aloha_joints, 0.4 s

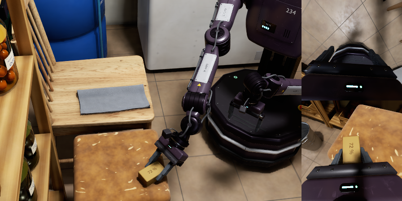R joints 75 -12 -88 7 -30 -30 109, 813 -84 485, 71 -20 -67, -27 -96 0, 52. L joints -2 -1 -30 116 -3 -115 33, 372 45 452, 0 0 -100, 0 -100 0, 110. Torso joints 329. Camera 1468 343 1586, -59 -41 -70, -60 80 3
[-0.027, -0.009, -0.518, 2.022, -0.055, -2.002, 0.569, 1.00, 1.302, -0.216, -1.531, 0.126, -0.532, -0.525, 1.899, 0.47, 0.329]

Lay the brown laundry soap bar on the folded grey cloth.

[-0.029, -0.007, -0.519, 2.020, -0.056, -1.998, 0.570, 1.00, 1.404, 0.057, -1.596, 0.624, -0.752, -0.648, 2.170, 0.38, 0.331]
